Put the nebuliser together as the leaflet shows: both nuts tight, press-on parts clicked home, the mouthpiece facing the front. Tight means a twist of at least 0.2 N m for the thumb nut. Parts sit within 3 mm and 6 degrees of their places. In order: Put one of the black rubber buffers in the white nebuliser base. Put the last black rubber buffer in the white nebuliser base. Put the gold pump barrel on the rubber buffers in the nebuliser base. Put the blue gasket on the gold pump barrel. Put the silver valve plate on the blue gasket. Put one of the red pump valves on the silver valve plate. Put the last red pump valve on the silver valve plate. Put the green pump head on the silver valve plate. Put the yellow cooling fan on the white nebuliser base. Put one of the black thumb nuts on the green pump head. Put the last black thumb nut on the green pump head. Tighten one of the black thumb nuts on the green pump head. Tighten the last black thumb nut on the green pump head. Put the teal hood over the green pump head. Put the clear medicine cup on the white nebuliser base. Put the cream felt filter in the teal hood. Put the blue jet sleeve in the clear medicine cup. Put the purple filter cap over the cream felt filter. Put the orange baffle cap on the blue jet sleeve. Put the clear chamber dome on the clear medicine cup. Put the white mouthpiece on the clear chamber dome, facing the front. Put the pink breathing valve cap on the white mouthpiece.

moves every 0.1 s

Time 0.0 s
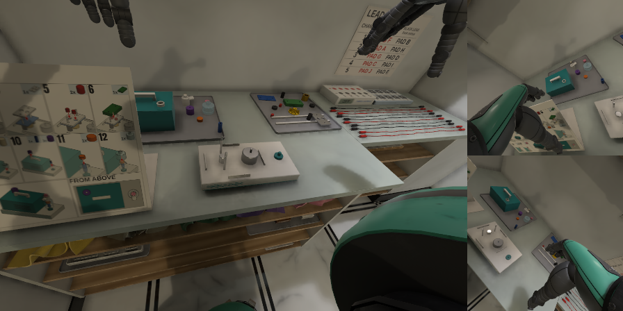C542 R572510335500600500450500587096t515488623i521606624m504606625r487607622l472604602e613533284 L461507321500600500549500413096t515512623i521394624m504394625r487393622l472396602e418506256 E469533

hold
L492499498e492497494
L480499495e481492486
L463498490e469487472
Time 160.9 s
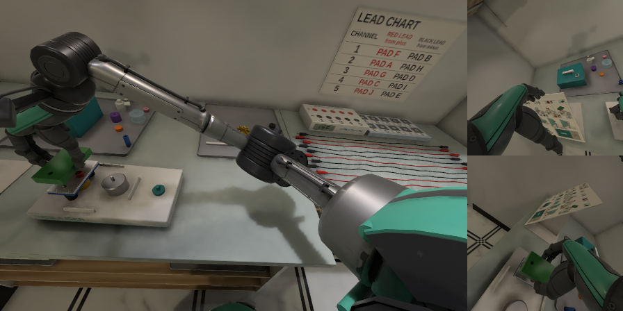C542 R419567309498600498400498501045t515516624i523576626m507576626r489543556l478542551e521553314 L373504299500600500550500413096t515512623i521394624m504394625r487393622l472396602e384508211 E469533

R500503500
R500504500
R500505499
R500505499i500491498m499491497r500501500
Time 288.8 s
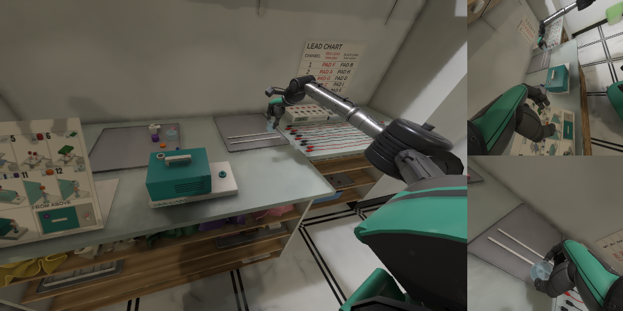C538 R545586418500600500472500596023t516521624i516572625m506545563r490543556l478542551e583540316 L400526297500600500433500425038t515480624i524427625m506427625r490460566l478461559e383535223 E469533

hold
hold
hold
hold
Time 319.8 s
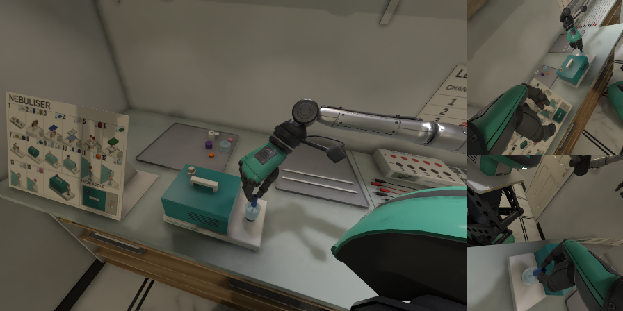C538 R517583317499600500413500450003t514534624i516559625m507545563r490542556l478541551e609526292 L400526297500600500433500425038t515480624i524427625m506427625r490460566l478461559e383535222 E469533

hold
hold
hold
hold
R501500501499500501500
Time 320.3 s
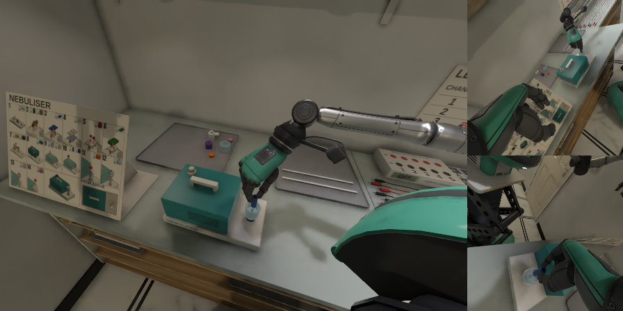C538 R517583317499600500413500450003t514534624i516559625m507545563r490542556l478541551e609527292 L400526297500600500433500425038t515480624i524427625m506427625r490460566l478461559e383535222 E469533

R501501502498500501500
R501502502497500501500
R500502502
R500503501
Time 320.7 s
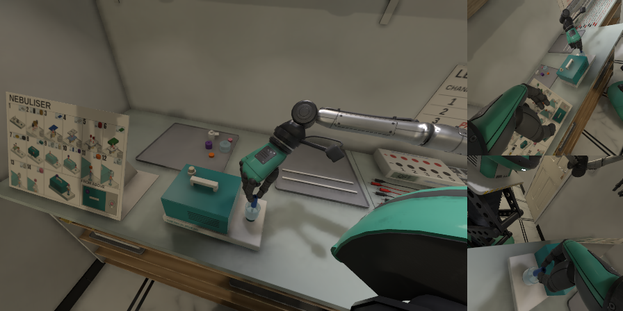C538 R517584318498600497413497450003t514534624i516559625m507545563r490542556l478541551e609527292 L400526297500600500433500425038t515480624i524427625m506427625r490460566l478461559e383535222 E469533

R500504500
R500504499
R500503500t502509497r500501500
R500502500
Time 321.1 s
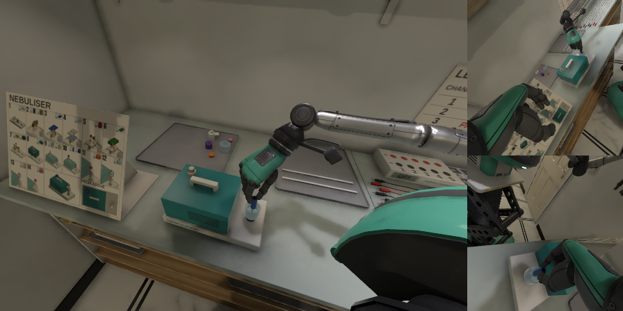C538 R517586318498600497414497450003t515535624i516559625m507545563r490542556l478541551e609527293 L400526297500600500433500425038t515480624i524427625m506427625r490460566l478461559e383535222 E469533

R500503500
R500504500
R500505500
R500506500
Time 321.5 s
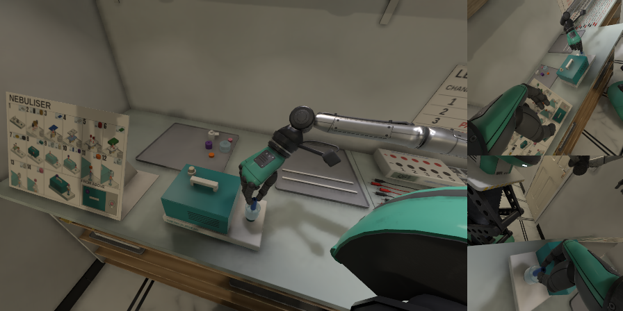C538 R517587318498600497413497450003t515535624i516559625m507545563r490543556l478541551e609528293 L400526297500600500433500425038t515480624i524427625m506427625r490460566l478461559e383535222 E469533

R500506500
R500505500
R500505500
R500505500
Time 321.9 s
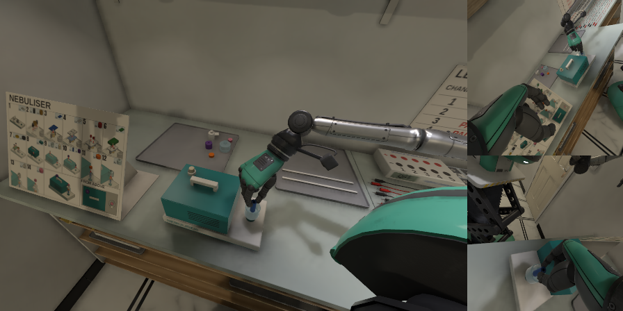C538 R517590318498600497413497450003t515535624i516559625m507545563r490543556l478541551e609528293 L400526297500600500433500425038t515480624i524427625m506427625r490460566l478461559e383535222 E469533

R500505500
R500504500
R500503500
R500503499
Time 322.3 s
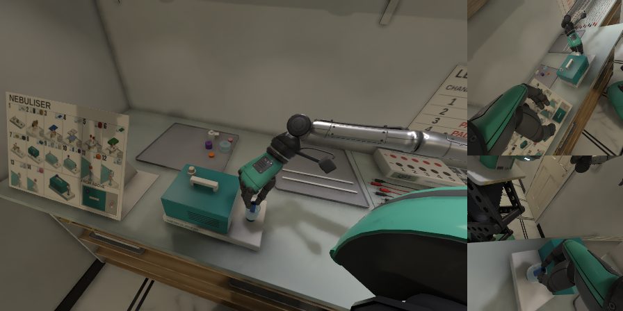C538 R517592318498600497413497450003t515535624i516559625m507545563r490543556l478541551e608529293 L400526297500600500433500425038t515480624i524427625m506427625r490460566l478461559e383535222 E469533

R500503499
R500503500
R500503500
R500503500
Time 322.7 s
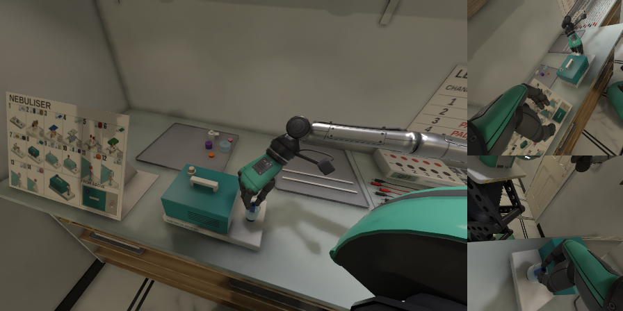C538 R517593318498600497413497450003t515534624i516559625m507545563r490543556l478541551e608529294 L400526297500600500433500425038t515480624i524427625m506427625r490460566l478461559e383535222 E469533

R500500500
R500499500t500509498
hold
hold
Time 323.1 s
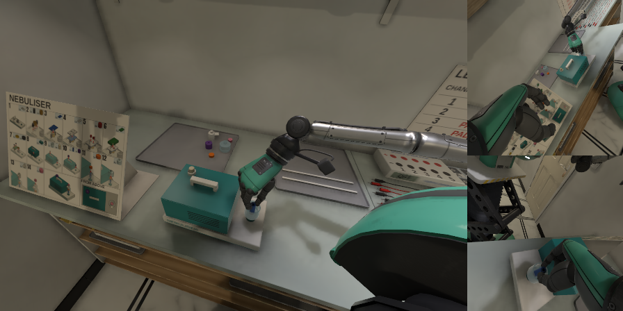C538 R517593318498600497413497450003t515534624i516559625m507545563r490543556l478541551e608529294 L400526297500600500433500425038t515480624i524427625m506427625r490460566l478461559e383535222 E469533

hold
hold
Rt500507498i501493498
Rt500503499i500497499
Rt500499500i500501500
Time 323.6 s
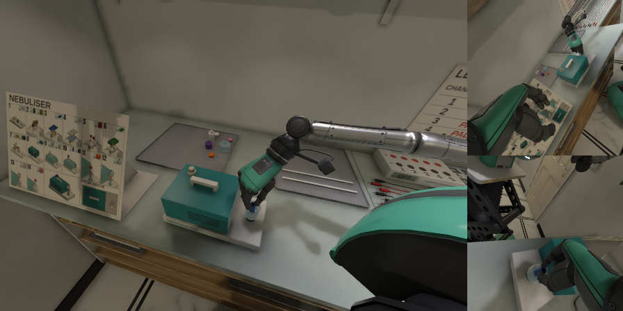C538 R517593318498600497413497450004t515534624i516559625m507545563r490543556l478541551e608529294 L400526297500600500433500425038t515480624i524427625m506427625r490460566l478461559e383535222 E469533

Rt500499500i500501500
Rt500498500i500502500
Rt500497500i500502500
Rt500494500i499505500m500500501r500500501l500500501
Rt500492500i499507500m500499505r500500503l500500503
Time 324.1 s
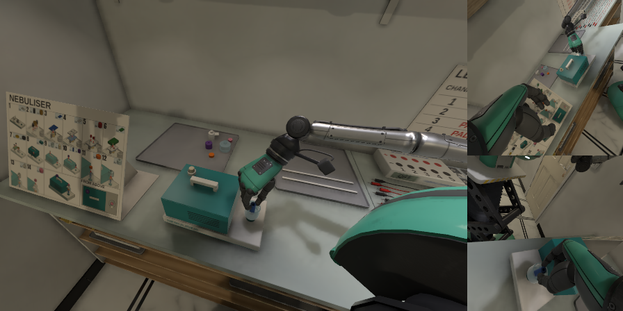C538 R517593318498600497413497450006t515532623i516561625m507545563r490543557l478541552e608529294 L400526297500600500433500425038t515480624i524427625m506427625r490460566l478461559e383535222 E469533

Rt500491501i499508501m500499504r500499504l500499503
Rt500491501i499509501m500499507r500498507l501498505
R501499500t500490502i499510502l500499503
R500488500500501500500i499510502m499501504r500500503l500500503
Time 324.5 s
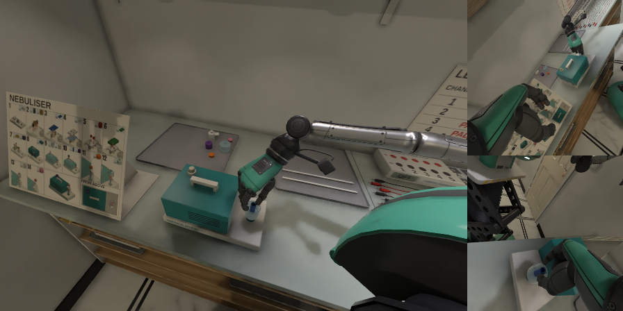C538 R517592318498600497413497450014t515528624i515570626m507544571r490541564l478540556e608529294 L400526297500600500433500425038t515480624i524427625m506427625r490460566l478461559e383535222 E469533

R500475503500502500500t501490502i500502500m499500502r500500502l500500502
R493466518500507500500t500498500i500496499m500500502r500500502
R485466536500514500500t500503500m500499503
R477475551500520500500t500505500i500497500m500500502l501500501
